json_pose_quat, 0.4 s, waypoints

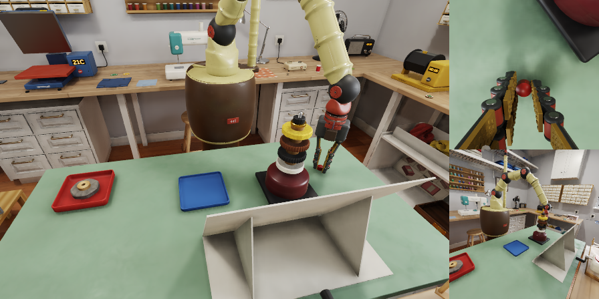R 651 164 30, 0 0 -100, -71 -71 0, 18. Base. Camera 1150 -380 547, -77 28 -57, 33 94 0
{"arm": {"position": [0.651, 0.164, 0.030], "rotation": [0.000, 0.924, -0.382, 0.000], "gripper": 0.018}, "base": [0.000, 0.000, 0.000]}

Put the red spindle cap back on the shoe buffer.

{"arm": {"position": [0.652, 0.164, 0.078], "rotation": [0.001, 0.926, -0.378, -0.001], "gripper": 0.000}}
